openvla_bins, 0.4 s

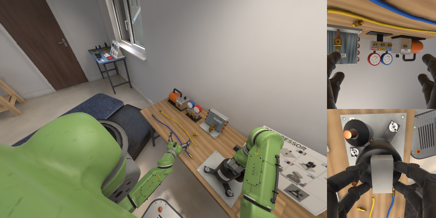R 373 296 575, 0 72 69, -80 42 -44, 39, tips 18 -28 146, 18 27 147, -18 27 147, -18 -27 147. L 119 213 790, 44 -36 82, -89 -31 34, 126, tips 18 71 147, 18 -71 147, -18 -71 147, -18 71 146. Base. Camera 824, 0 -72 -69

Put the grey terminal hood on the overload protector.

128 123 122 128 128 128 90 128 128 128 128 128 128 128 128 128 128 128 128 128 128 128 128 128 128 254 128 128 128 128 128 128 128 128 128 128 128 128 128 128 128
